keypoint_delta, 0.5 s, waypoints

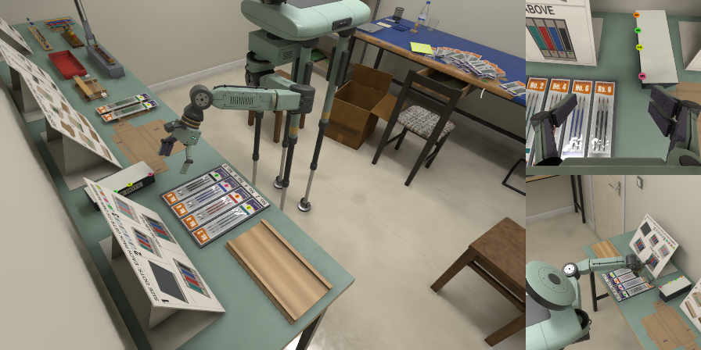R -265 720 779, -40 84 -38, -68 0 73, 110. Base. Camera 851, 4 70 72, 100 -6 0

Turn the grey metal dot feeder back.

R615485510500501502500500502 B500500500
